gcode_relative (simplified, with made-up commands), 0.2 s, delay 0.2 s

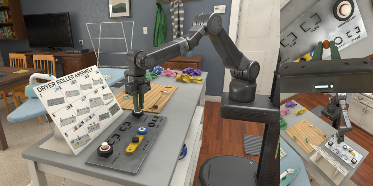R 522 513 109, 0 0 -100, -46 -89 0, 19. Base. Camera 183 1329 484, 36 -88 -33, -93 -36 -4

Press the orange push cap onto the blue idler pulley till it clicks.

G91 G1 X-14.6 Y24.5 Z-13.1 A0.0 B0.0 C0.0 S0.0
